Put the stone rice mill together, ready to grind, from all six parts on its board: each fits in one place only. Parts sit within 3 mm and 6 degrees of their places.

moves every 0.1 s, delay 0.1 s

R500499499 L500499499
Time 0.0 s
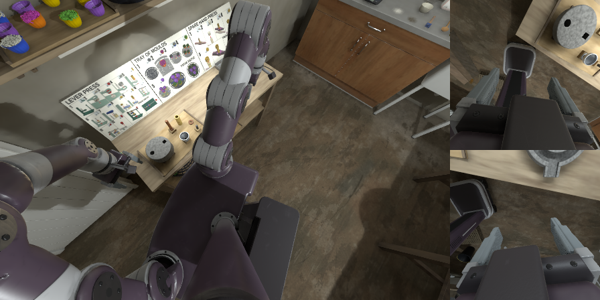C569 R536661396500600500538500592094e517558347 L412647279500600500539500592094e437540236

B500498499
B500491496
L500500499 B501483492
B502474488
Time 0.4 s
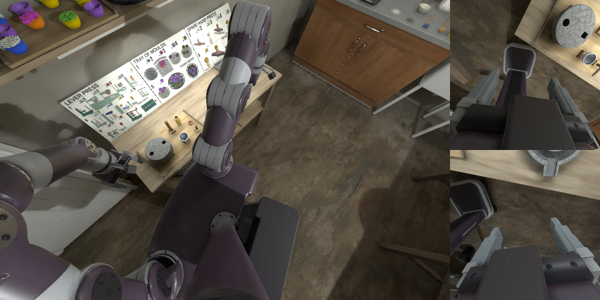C568 R536660397500600500538500592094e518558349 L412647280500600500539500592094e437540239

B502465484
B501457481
B502452478
B502447475
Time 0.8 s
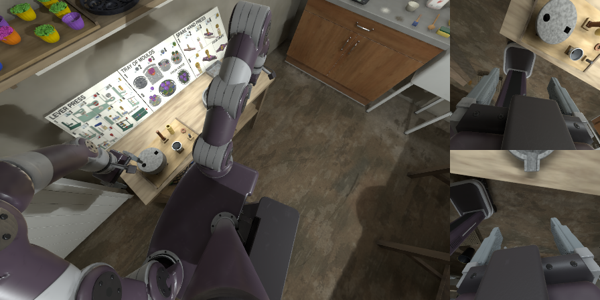C569 R536661397500600500538500592094e516558345 L412647279500600500539500592094e436540234

B502442473
B502439472
B502437472
B502437471
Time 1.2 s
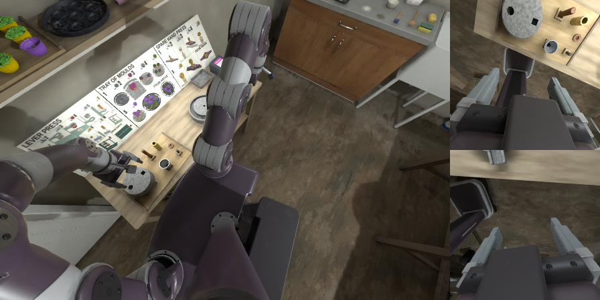C569 R536661396500600500538500592094e515558345 L412647279500600500539500592094e436540233

B502438472
B502440473
B502444474
B502449476
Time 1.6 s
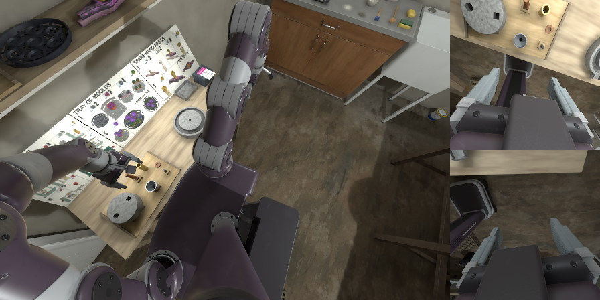C569 R536661396500600500538500592094e515558344 L412647279500600500539500592094e436540233

B502455479
B502461483
B501469486
B501478490
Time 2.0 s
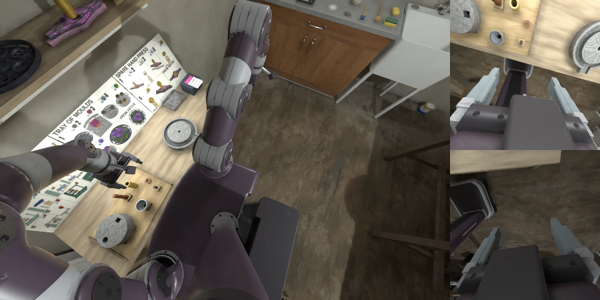C569 R536661395500600500538500592094e516557345 L411647278500600500539500592094e436540235

B501487494
hold
hold
hold
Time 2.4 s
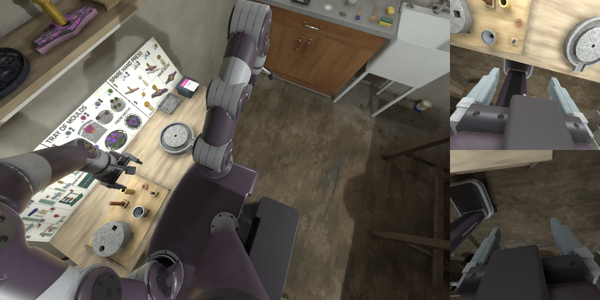C569 R536661395500600500538500592094e517557346 L411647278500600500538500592094e436540236

hold
hold
hold
hold
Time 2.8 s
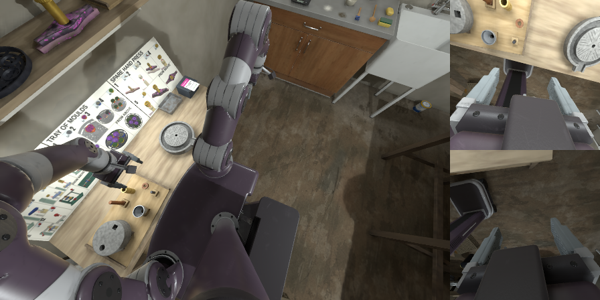C569 R536661396500600500538500592094e517558347 L412647279500600500539500592094e437540236

hold
R494500493499499500500 L498499491
R488503486 L497500484
R478506476498498500500 L494500472
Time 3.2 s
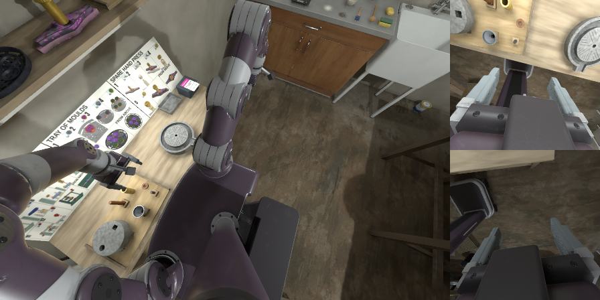C569 R534662394500600499538501593094e516557346 L411647276500600500539500592094e437540235

R468508466497497500500 L491500460
R462510461496496500500 L489499452
R461510460495496500500 L488499449
R461511460495496500500 L488499448
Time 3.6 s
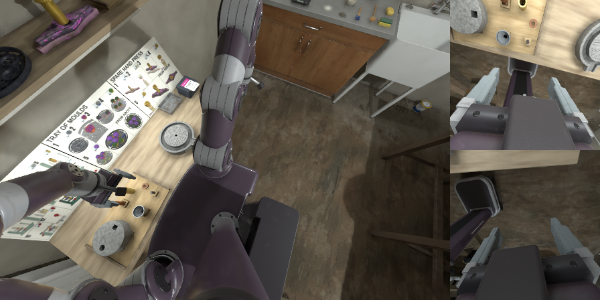C569 R521665381501600495534505594094e511553344 L408647261500600501539499592094e437537228

R461513460495496500500 L488500448
R461513460495497500500 L488500448
R461511460495497499460 L488501448
R461510461495496498460 L489500448
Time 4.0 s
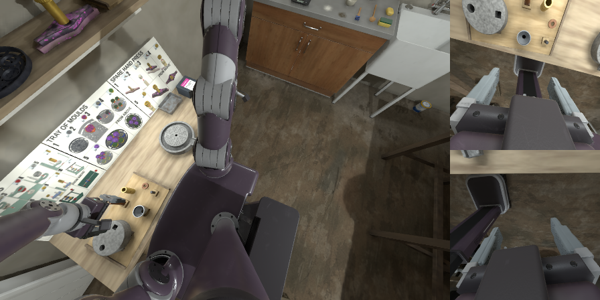C569 R503671363503599487528511595086e499550343 L402647237500600501539499592094e437534214

R461511461496496498460 L489499447
R461511462496496498480 L489499449
R461511461496496497500 L490499453
R462511462497496496500 L492500464
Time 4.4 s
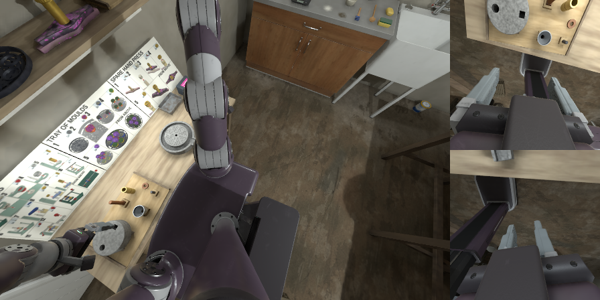C569 R489676349507598483524515596036e489551343 L399647219500600501539499592094e437533208

R464512463499496496500 L494500476
R464512463500496496500 L497500488
R463511462501495495500 L499500495
R463511462501495495500
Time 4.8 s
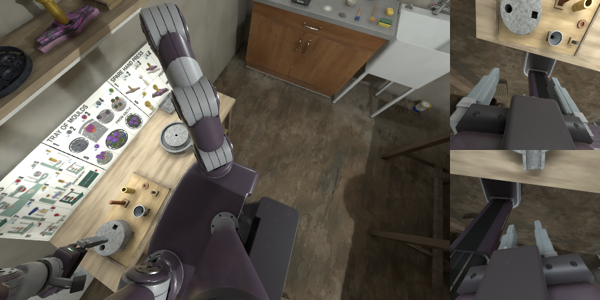C569 R472681331518597483518514597036e464556336 L397647211500600500539500592094e437533205

R463512463502496496500
R463513463503496497500
R462512464504496498500 L501499499
R462511464504496500500
